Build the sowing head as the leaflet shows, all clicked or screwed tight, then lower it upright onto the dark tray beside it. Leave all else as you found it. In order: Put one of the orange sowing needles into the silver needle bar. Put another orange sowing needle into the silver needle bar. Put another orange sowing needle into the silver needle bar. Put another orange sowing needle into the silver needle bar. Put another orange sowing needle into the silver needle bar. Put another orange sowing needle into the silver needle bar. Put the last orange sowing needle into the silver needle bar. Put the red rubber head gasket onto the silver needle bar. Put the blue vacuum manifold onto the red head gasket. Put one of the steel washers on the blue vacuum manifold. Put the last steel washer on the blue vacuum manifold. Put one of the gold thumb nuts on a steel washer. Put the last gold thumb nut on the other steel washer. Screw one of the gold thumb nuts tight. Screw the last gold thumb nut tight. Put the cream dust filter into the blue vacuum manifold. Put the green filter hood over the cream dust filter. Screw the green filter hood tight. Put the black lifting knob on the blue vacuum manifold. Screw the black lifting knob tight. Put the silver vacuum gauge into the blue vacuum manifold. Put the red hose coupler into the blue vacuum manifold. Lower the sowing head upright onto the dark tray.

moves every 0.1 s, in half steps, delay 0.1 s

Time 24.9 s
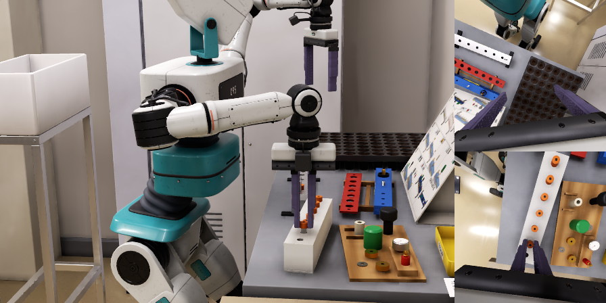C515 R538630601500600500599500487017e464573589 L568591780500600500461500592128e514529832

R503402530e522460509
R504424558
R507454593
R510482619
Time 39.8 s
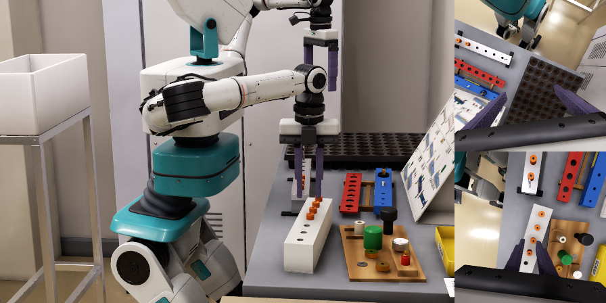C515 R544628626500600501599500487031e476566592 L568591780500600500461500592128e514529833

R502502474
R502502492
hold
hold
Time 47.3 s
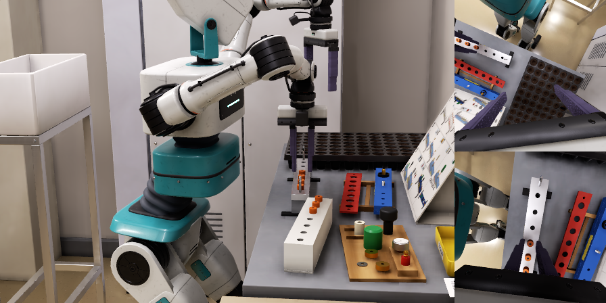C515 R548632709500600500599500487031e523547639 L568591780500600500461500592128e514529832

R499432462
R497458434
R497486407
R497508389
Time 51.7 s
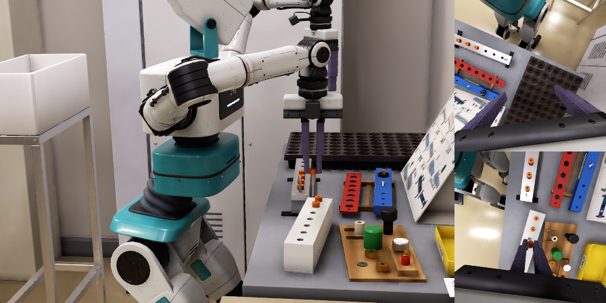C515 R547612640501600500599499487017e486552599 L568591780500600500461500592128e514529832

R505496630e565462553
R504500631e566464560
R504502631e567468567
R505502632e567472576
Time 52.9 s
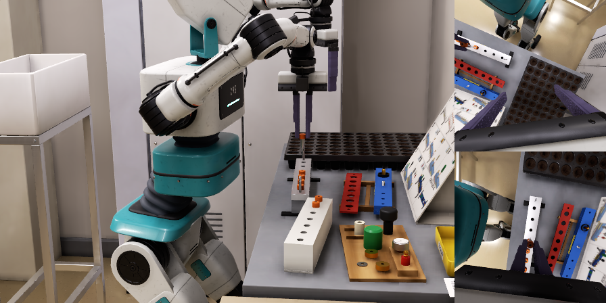C515 R548616718500600499599500487017e521539650 L568591780500600500461500592128e514529832

R503522504e507510499
Re501504498
hold
R501500498
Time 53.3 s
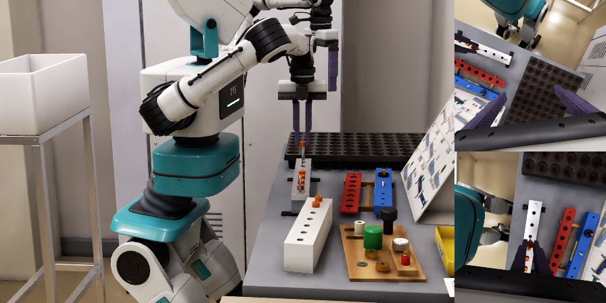C515 R549620720500600500599500487017e522541650 L568591780500600500461500592128e514530832

hold
hold
hold
R500512500
R500524500
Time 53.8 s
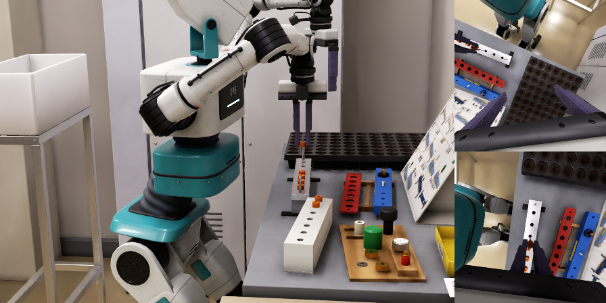C515 R549621719500600500599500487017e522541650 L568591780500600500461500592128e514530832

R500534500
R500542500
R500554500
R500558500
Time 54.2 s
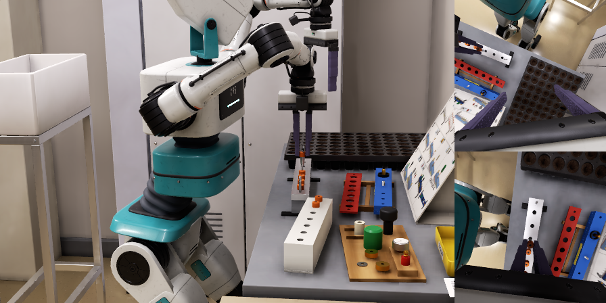C515 R549630719500600500599500487017e525545650 L568591780500600500461500592128e514530832

R500546500
R500528500
R500512500
R500504500
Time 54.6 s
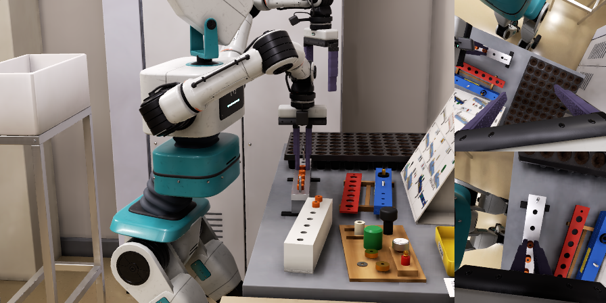C515 R549637719501600500599499487017e527548651 L568591780500600500461500592128e514529832

hold
hold
R500510500
R500516500
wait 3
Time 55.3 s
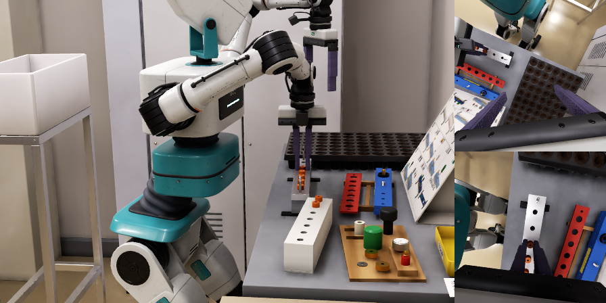C515 R549637719501600500599499487017e527548651 L568591780500600500461500592128e514529832

R500508500499500502510
R500502500499500502514
hold
hold
hold
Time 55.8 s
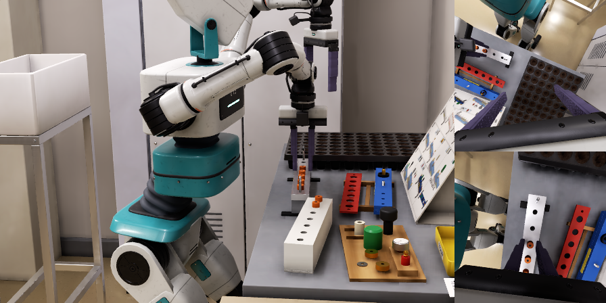C515 R549638719500600500599500487031e527548651 L568591780500600500461500592128e514530832

R500496500
R500486500e495488497
R501472498e490482497
R500452500
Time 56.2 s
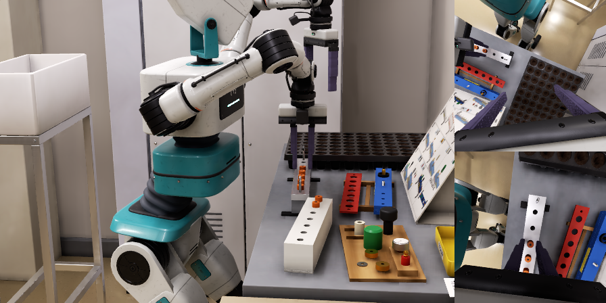C515 R549634719500600500599500487031e526546651 L568591780500600500461500592128e514529832

R500440500
R500448500
R500466500
R500484500
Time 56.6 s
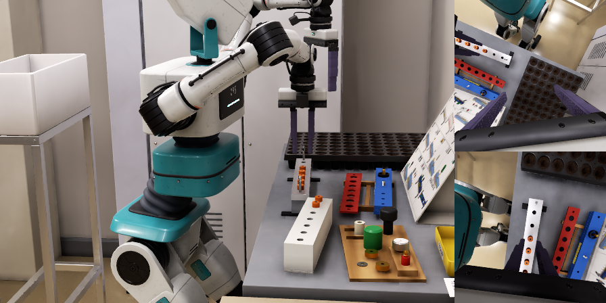C515 R549624719500600500599500487031e523542650 L568591780500600500461500592128e514529832

hold
hold
hold
B500500505
B501500518
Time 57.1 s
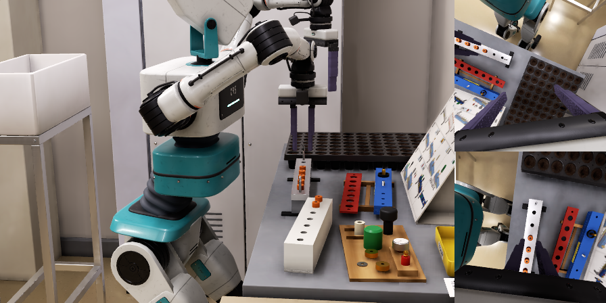C515 R549623720500600500599500488031e524542650 L568591781500600500461500592128e514529833

B502500536
R501500503500498500500 L499500502 B502500551
B503500559
L499500502 B503500558
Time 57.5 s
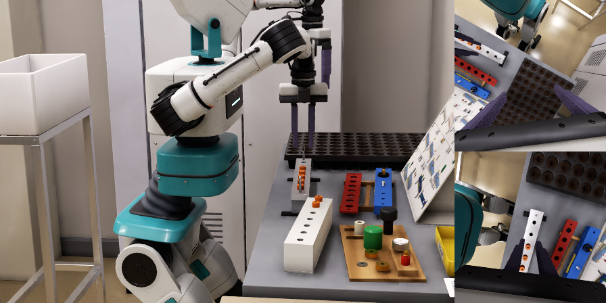C515 R550623731500600500600500503031e535542659 L560591794500600500448500586128e499529838

R500500500 B502500550
B501500537
B501500519
R501500498 L501500498
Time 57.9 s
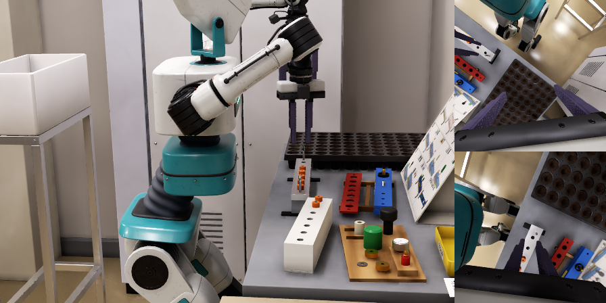C515 R549623741500600500599500514031e543542667 L552591805500600500439500579128e487530841

hold
L501500498
hold
hold
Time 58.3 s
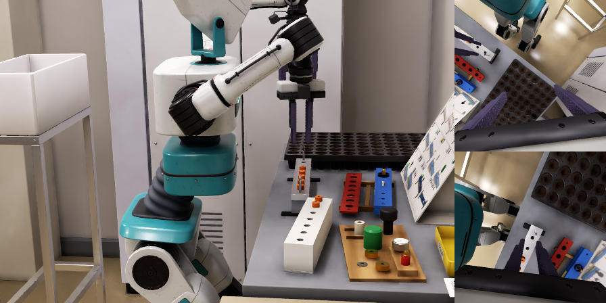C515 R550623740500600500599500514031e543542667 L553591804500600500439500579128e487529841

R500500482500502500500 L504500511500496500500
R500498460 L506500523500494500500
R499496426500506500500 L507500526500492500500
R498496396500508500500 L508500524500492500500
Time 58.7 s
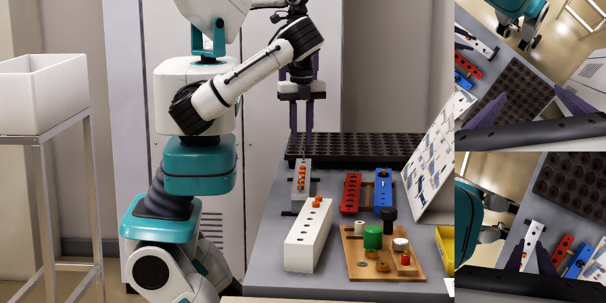C515 R550623731500600500599500512031e542541658 L554591808500600500436500577128e487531842

R498496378500510500500 L504500513
R499496372499510502500e460502379
R499496368499510502500e446508379 L500500500
R497496367497510501500
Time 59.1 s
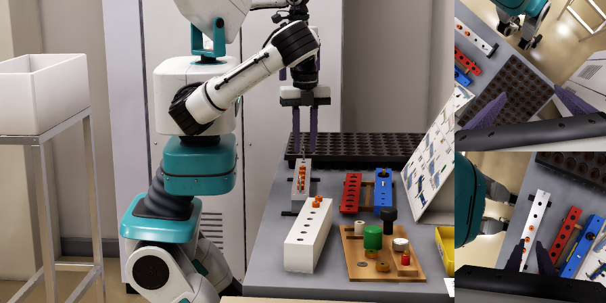C515 R550622704500600501600500504031e533542631 L554591810500600500434500575128e487531843

R497496367497510501500
R499496368497510501500
R499496368497510501500e417542407
R499496368497510501500e411546418
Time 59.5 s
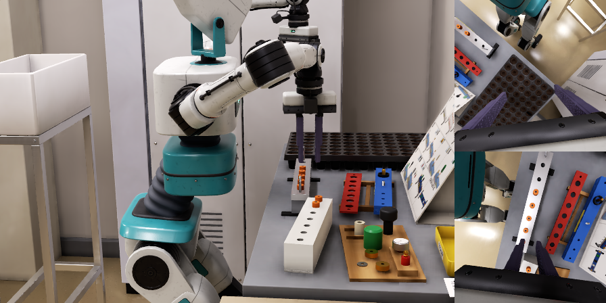C515 R549621675500600501600500496031e516551607 L554591810500600500434500575128e487531842

R499494368497510501500e411552428
R499498372497510501500e417556443
R499514390497508501500e431552459
R501530413497506501500e451548473
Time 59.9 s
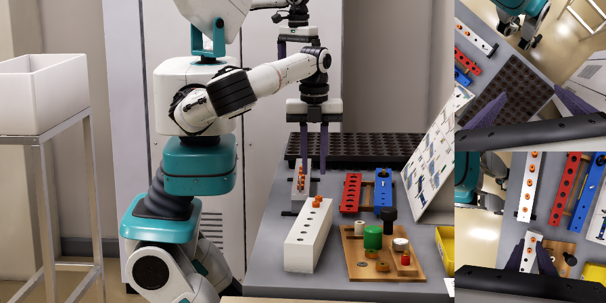C515 R549622648500600502599500489031e498564593 L554591810500600500434500575128e487531842

R501538449496504500500
R502538479
R501522494
hold
